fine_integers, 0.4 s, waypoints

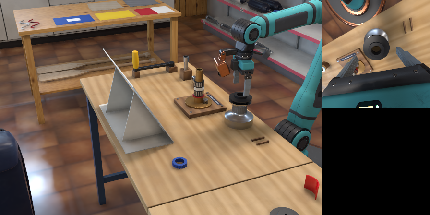R 375 123 984, 0 0 -100, -1 100 0, 110. Camera 884 1492 1648, -12 -88 -47, -99 14 -2
37525,12311,98373,227,-31403,60,11000

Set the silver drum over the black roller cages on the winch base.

37278,12385,92704,223,-31381,-13,11000
